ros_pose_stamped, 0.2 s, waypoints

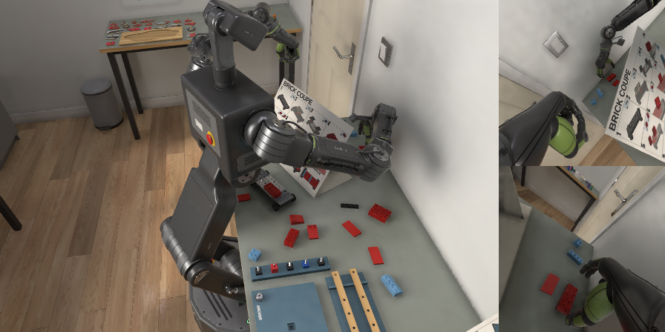R 589 -65 81, -1 0 -100, 53 85 0, 80, tips 15 -1 125, 23 95 125, 6 94 125, -10 40 66, -21 39 59. L 446 270 324, 0 -1 -100, -77 64 -1, 0, tips 17 -42 106, 20 -51 108, 7 -45 64, -10 -42 57, -21 -42 52. Base. Camera -401 -869 1061, 36 64 -68, 85 -53 -5
right_pose: {position: {x: 0.5886, y: -0.0654, z: 0.0813}, orientation: {x: -0.278, y: -0.961, z: 0.000, w: 0.003}}
right_gripper: {position: 0.0799}
right_thumb: {thumb_x: 0.0149, thumb_y: -0.0006, thumb_z: 0.1246}
right_index: {index_x: 0.0235, index_y: 0.0946, index_z: 0.1255}
right_middle: {middle_x: 0.0059, middle_y: 0.0939, middle_z: 0.1251}
right_ring: {ring_x: -0.0100, ring_y: 0.0404, ring_z: 0.0661}
right_little: {little_x: -0.0210, little_y: 0.0386, little_z: 0.0591}
left_pose: {position: {x: 0.4457, y: 0.2696, z: 0.3242}, orientation: {x: -0.423, y: 0.906, z: -0.003, w: 0.000}}
left_gripper: {position: 0.0000}
left_thumb: {thumb_x: 0.0173, thumb_y: -0.0420, thumb_z: 0.1064}
left_index: {index_x: 0.0195, index_y: -0.0509, index_z: 0.1076}
left_middle: {middle_x: 0.0068, middle_y: -0.0446, middle_z: 0.0642}
left_ring: {ring_x: -0.0097, ring_y: -0.0423, ring_z: 0.0570}
left_little: {little_x: -0.0215, little_y: -0.0415, little_z: 0.0515}
base: {forward: 0.0000, left: 0.0000, turn_left: 0.000}

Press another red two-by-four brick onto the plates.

right_pose: {position: {x: 0.5897, y: -0.0666, z: 0.0666}, orientation: {x: -0.279, y: -0.960, z: -0.002, w: 0.000}}
right_gripper: {position: 0.0798}
right_thumb: {thumb_x: 0.0150, thumb_y: -0.0008, thumb_z: 0.1242}
right_index: {index_x: 0.0234, index_y: 0.0944, index_z: 0.1251}
right_middle: {middle_x: 0.0059, middle_y: 0.0941, middle_z: 0.1251}
right_ring: {ring_x: -0.0101, ring_y: 0.0405, ring_z: 0.0658}
right_little: {little_x: -0.0214, little_y: 0.0387, little_z: 0.0589}
left_pose: {position: {x: 0.4456, y: 0.2694, z: 0.3243}, orientation: {x: -0.422, y: 0.906, z: -0.003, w: 0.000}}
left_thumb: {thumb_x: 0.0212, thumb_y: -0.0620, thumb_z: 0.0914}
left_index: {index_x: 0.0234, index_y: -0.0320, index_z: 0.0926}
left_middle: {middle_x: 0.0068, middle_y: -0.0446, middle_z: 0.0643}
left_ring: {ring_x: -0.0098, ring_y: -0.0423, ring_z: 0.0570}
left_little: {little_x: -0.0219, little_y: -0.0415, little_z: 0.0519}
base: {forward: 0.0001, left: 0.0000, turn_left: 0.000}
